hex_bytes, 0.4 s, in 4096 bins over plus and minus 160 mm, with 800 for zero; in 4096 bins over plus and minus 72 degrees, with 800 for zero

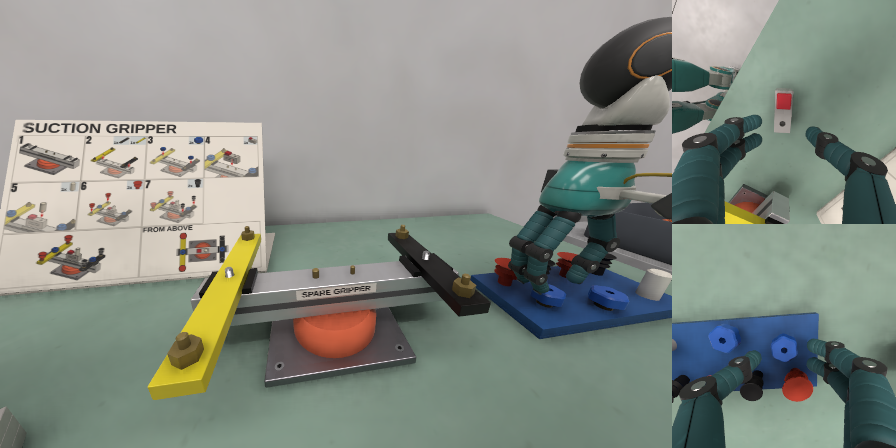R 291 165 256, 0 100 -1, -99 0 -14, 50, tips 0 -34 146, 12 33 147, -12 33 147. L -275 126 83, -1 100 0, -68 0 74, 48, tips 0 33 146, 12 -32 147, -12 -32 147. Base. Head -24 20. Camera 228, 0 34 94, 100 0 0

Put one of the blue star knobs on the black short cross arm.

7FF80684F7F97FF807B158008427F38007CF7FA8007CF7FA8008008008008008009D9800800800800800800800800800800800800800800
